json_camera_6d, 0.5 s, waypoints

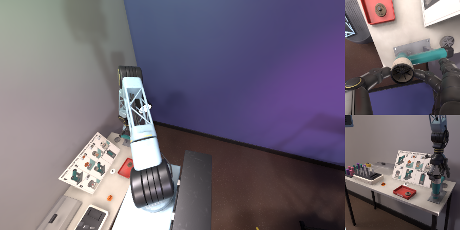R -387 200 1252, 0 68 73, -83 -41 38, 52, tips 0 -39 166, 30 100 175, 0 36 165, -30 95 177. Camera 1234, 0 -68 -73
{"arm": {"position": [-0.387, 0.200, 1.252], "rotation": [-0.561, 0.606, -0.564, -0.828, -0.410, 0.383], "gripper": 0.052, "thumb": [0.000, -0.039, 0.166], "index": [0.030, 0.100, 0.175], "middle": [0.000, 0.036, 0.165], "ring": [-0.030, 0.095, 0.177]}}

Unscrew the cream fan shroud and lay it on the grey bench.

{"arm": {"position": [-0.386, 0.200, 1.252], "rotation": [0.422, 0.664, -0.617, -0.907, 0.311, -0.286], "gripper": 0.037, "thumb": [0.000, -0.023, 0.161], "index": [0.030, 0.100, 0.175], "middle": [0.000, 0.011, 0.154], "ring": [-0.030, 0.094, 0.177]}}
